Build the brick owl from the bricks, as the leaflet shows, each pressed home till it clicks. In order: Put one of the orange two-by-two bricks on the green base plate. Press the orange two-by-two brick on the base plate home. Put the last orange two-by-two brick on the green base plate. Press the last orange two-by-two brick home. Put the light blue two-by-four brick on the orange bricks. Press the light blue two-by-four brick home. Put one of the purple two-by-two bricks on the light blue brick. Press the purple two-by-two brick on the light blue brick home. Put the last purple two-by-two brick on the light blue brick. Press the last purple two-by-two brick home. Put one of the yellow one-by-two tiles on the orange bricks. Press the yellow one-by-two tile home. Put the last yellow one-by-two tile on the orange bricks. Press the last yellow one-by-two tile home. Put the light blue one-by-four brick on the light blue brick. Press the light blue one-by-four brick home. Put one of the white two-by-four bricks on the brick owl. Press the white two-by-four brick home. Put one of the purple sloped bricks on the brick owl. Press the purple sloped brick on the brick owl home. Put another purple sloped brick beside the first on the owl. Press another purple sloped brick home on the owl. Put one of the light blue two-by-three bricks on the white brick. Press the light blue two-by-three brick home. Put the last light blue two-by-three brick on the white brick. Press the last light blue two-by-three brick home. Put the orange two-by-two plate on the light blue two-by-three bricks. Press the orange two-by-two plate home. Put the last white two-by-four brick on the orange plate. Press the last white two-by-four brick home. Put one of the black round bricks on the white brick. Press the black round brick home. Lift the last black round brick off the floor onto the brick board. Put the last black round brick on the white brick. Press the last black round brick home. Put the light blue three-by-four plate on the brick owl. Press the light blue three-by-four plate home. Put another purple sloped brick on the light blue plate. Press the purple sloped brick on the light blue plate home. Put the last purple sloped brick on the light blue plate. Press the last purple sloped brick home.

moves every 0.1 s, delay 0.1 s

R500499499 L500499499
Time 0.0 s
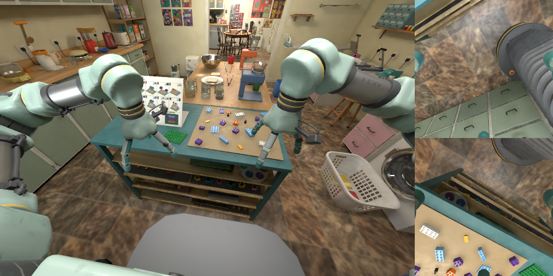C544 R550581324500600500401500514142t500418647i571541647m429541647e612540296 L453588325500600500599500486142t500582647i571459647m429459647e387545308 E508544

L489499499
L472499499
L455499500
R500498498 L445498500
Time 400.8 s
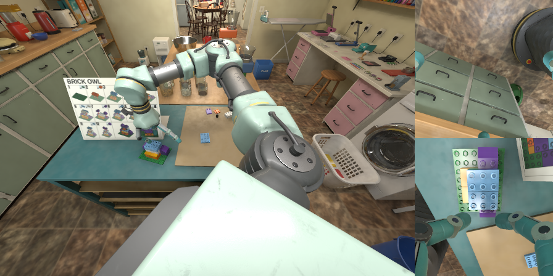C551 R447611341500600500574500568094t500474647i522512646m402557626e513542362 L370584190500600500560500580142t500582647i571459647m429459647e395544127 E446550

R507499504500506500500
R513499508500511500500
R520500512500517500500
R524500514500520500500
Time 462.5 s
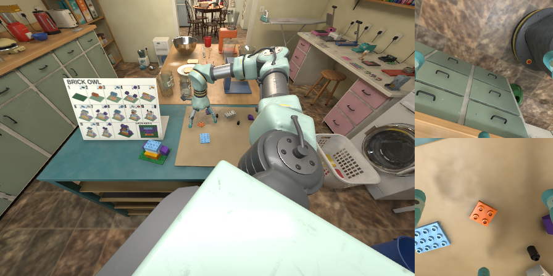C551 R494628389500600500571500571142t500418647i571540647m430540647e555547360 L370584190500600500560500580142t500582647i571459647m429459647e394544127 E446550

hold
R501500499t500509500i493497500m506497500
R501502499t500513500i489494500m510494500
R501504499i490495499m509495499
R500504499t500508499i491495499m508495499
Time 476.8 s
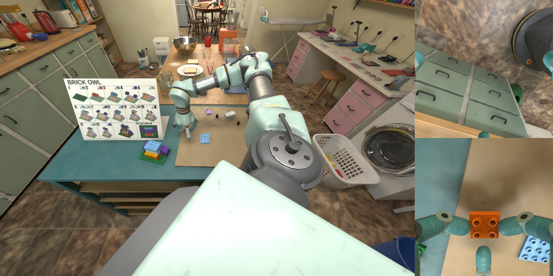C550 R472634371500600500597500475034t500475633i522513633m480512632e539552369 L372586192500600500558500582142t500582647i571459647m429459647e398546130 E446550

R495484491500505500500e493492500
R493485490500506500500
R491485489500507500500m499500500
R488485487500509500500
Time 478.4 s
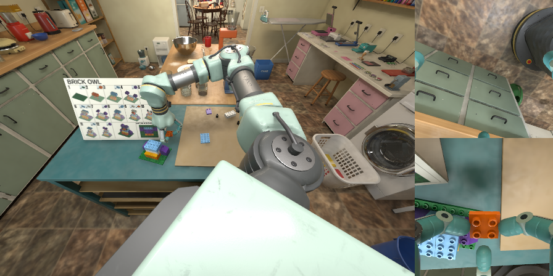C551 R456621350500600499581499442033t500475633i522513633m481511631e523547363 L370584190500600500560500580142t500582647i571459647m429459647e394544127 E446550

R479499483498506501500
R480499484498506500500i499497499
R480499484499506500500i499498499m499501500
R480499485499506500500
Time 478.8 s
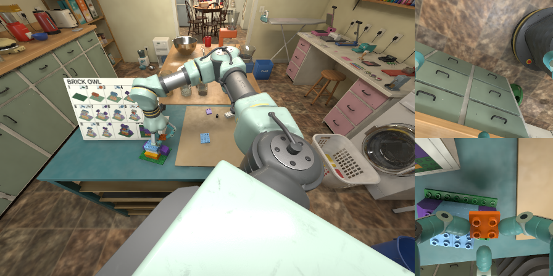C551 R449621345500600497577498437034t500475633i522513633m480512632e516548363 L370584190500600500560500580142t500582647i571459647m429459647e394544127 E446550

R481499485499506500500t500501499
R482499486498505501500t500502499i498498499e477500495
R484500488499505501500i497497499m501499500
R486500489499504501500t500503498i496497498m501499499
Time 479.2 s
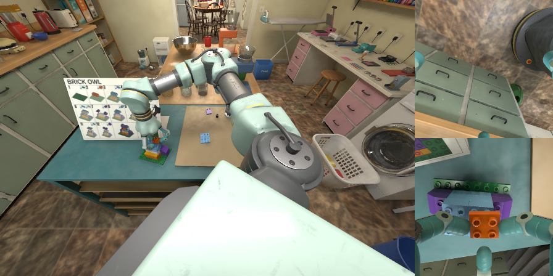C551 R443621340499600496573498432034t500475633i522513633m480512632e510548361 L370584190500600500560500580142t500582647i571459647m429459647e395544127 E446550

R488500490499504500500
R488502491499504500500i497496498
R488505491499504500500t500502499i498496498
R490506492
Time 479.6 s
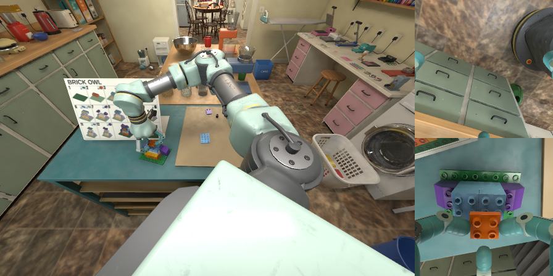C550 R436624341499600495572497431033t500475633i522514633m480511631e502550366 L372586192500600500558500582142t500582647i571459647m429459647e398546130 E446550

hold
hold
R501500499
hold
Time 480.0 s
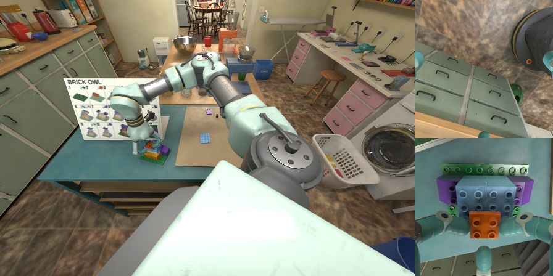C550 R435625340499600494571497430033t500475633i522514633m480511631e500551365 L372586192500600500558500582142t500582647i571459647m429459647e398546130 E446550

hold
hold
hold
R502499501
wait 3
R502501500499500500500
R502502500
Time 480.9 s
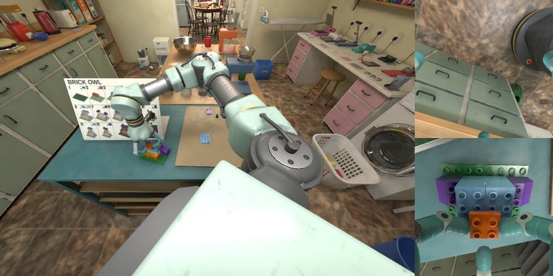C550 R435626340499600494571497430033t500475633i522514633m480511631e501551365 L372586192500600500558500582142t500582647i571459647m429459647e398546130 E446550

R502503500499499500500
R502502500
R502502500
hold
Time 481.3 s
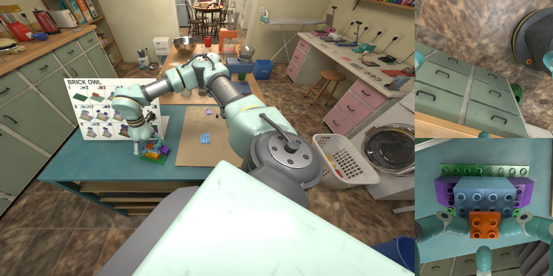C550 R435627340499600493572496431033t500475633i522514633m480511631e501552365 L372586192500600500558500582142t500582647i571459647m429459647e398546130 E446550

R501501500
hold
R501500500
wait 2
Rt500503499i497495498m501499500
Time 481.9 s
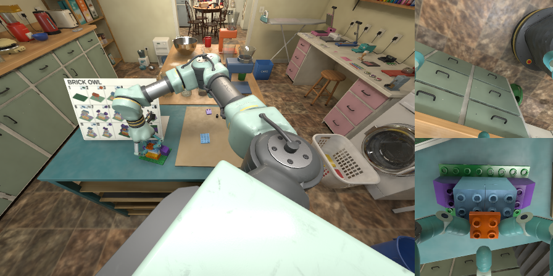C550 R435627340499600494572496431032t500475633i522514632m481511631e501552365 L372586192500600500558500582142t500582647i571459647m429459647e398546130 E446550

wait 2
Rt500502499i498497499
Rt500500499i499500500m499501500
Rt500498500i501501500m498501500
Rt500497500i503502500m497502500
Rt500497500m497502500
hold
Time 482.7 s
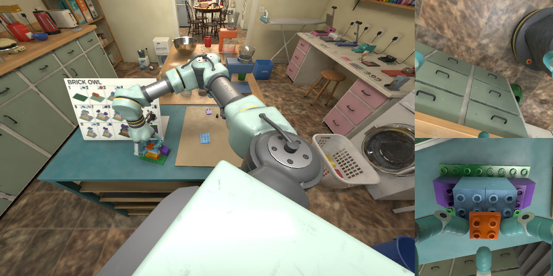C550 R435627340499600493572496431038t500473632i524515632m479512631e501553365 L372586192500600500558500582142t500582647i571459647m429459647e398546130 E446550

Rt500498501i501500500
Rt500498501
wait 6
R501497500t500498501
R502495500
R502494500504502500500
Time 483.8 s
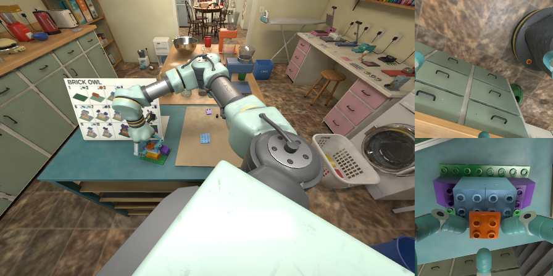C550 R435627340499600494572496431041t500470633i524515632m478513631e501552365 L372586192500600500558500582142t500582647i571459647m429459647e398546130 E446550

R503493501507503500500t500501500m499501500
R503495504507503499500m498501501
R504496507i501499500
R504498509m498501501
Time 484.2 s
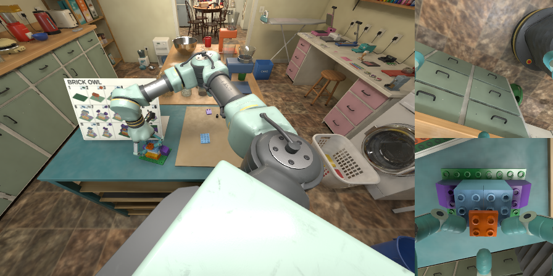C550 R435625341500600500570500429041t500470633i525515632m476514632e500550365 L372586192500600500558500582142t500582647i571459647m429459647e398546130 E446550

R504499510501500500500
hold
R503501504
hold
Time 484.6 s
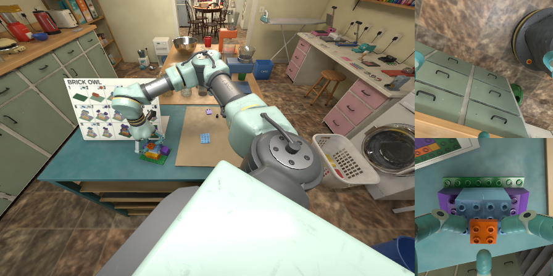C550 R436625344500600501570500429042t500471633i525514632m475514632e501550365 L372586192500600500558500582142t500582647i571459647m429459647e398546130 E446550

hold
R501499500
R501499500
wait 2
R501499500502501500500t500506499i493496500m507496500
R501499500505501499500i491495500m508495500
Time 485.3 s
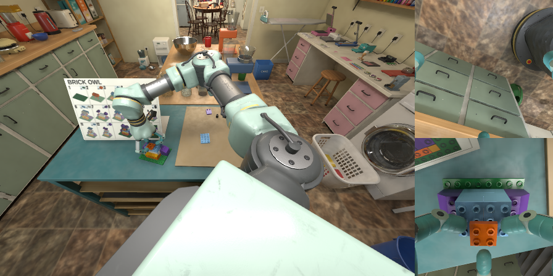C550 R436626344500600501570501429039t500472633i524514632m476514632e501550365 L372586192500600500558500582142t500582647i571459647m429459647e398546130 E446550

Rt500505500i496498500m504498500
Rt500503500i496498500m504498500
Rt500498500i499499500m501499500
R501499500t500500499i496497498m504497498
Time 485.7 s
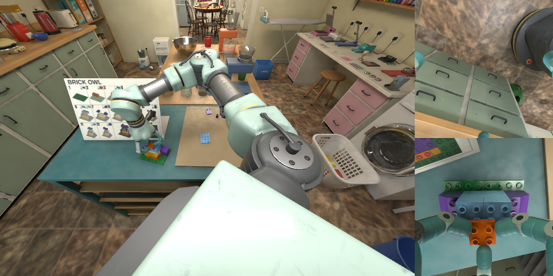C550 R436626344501600505569503428029t500476633i519511633m481511633e500550365 L372586192500600500558500582142t500582647i571459647m429459647e398546130 E446550

Rt500502498i494497496m505497497
Rt500504498i494497497m506497497
Rt500503499
Ri497498499m502498499
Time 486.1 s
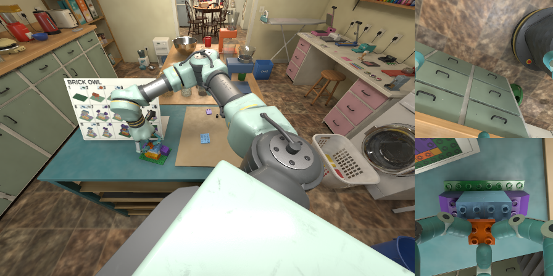C550 R436626344501600505569503428023t500477632i516509631m485509631e499550365 L372586192500600500558500582142t500582647i571459647m429459647e398546130 E446550

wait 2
R502499499
R502500497499501501500
hold
R502500496499502502500
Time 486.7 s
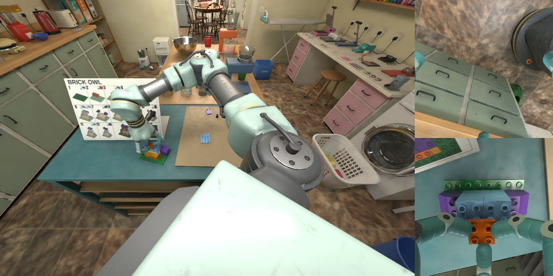C550 R436626343500600505569503428023t500477632i516509632m485509631e500550365 L372586192500600500558500582142t500582647i571459647m429459647e398546130 E446550

hold
R502500496499501502500i496498497m503498498
R502500497499501502500t500503499i495498497m504497498
R502500497499501502500
